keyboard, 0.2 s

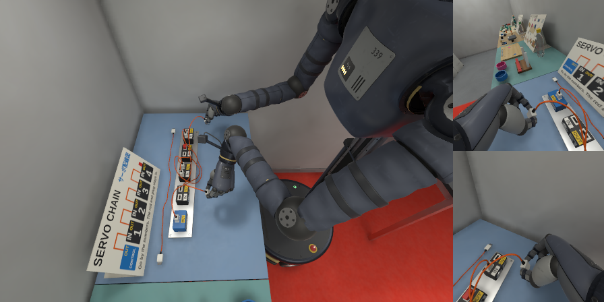R -73 690 681, -41 91 -3, -8 0 100, 7, tips 15 31 124, 15 60 126, 6 45 64, -10 42 57, -21 42 52. L -48 689 325, -41 91 -3, -7 0 100, 6, tips 16 -32 125, 15 -62 126, 6 -45 64, -10 -42 57, -22 -41 52. Base. Camera 1560, 2 81 59, 100 -2 0

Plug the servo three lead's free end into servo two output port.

R> x7 L> x6 B 48 -1 -1.4
